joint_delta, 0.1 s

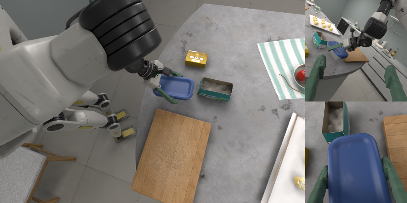R joints 119 10 -140 117 -71 -27 56, 510 -295 84, 46 -39 -79, -65 -76 0, 106. L joints 44 50 -32 115 -48 30 -104, 433 109 278, 0 -99 -12, -92 -4 38, 124. Torso joints 572. Camera 382 -550 786, 2 34 -94, 88 -45 -15

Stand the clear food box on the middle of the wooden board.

R534590463604536395407491 L501500500500500499500500
